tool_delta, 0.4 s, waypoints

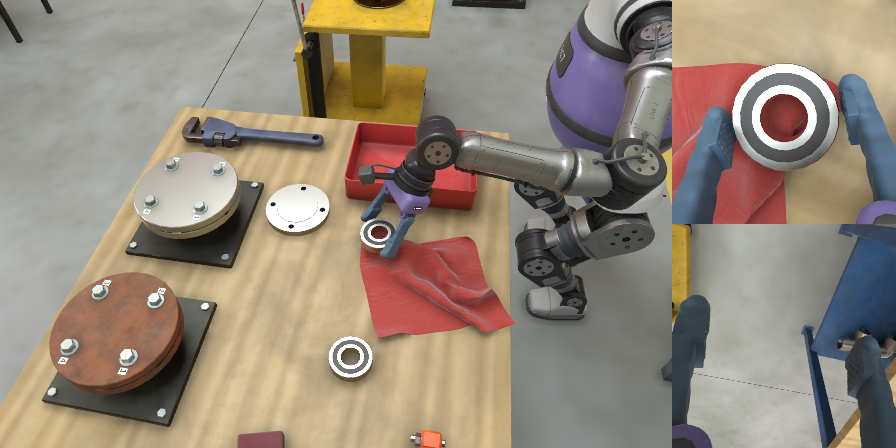R 259 609 1238, 0 100 0, -20 0 -98, 100. L 34 763 610, -45 88 -17, -35 0 94, 77. Camera 809, -5 77 64, 100 6 0

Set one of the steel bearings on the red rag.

R501500500 L462473437508500486478
